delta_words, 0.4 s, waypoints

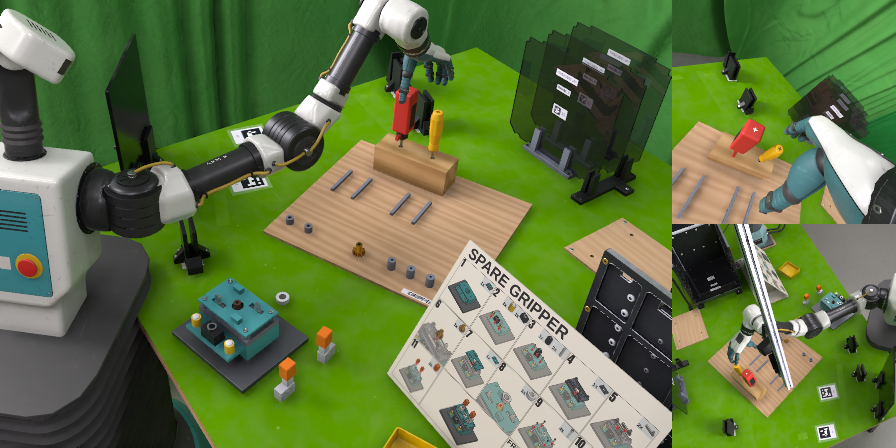R 203 807 1381, 0 100 0, 63 0 77, 96, tips 15 -12 123, 21 104 125, 4 106 125, -12 107 122, -28 104 102. Base. Camera 1088, 2 66 75, 100 -3 0

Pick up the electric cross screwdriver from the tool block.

R right 0 tipaway 0t500500500i500502500m500500500r500500500l500500500 B500499531
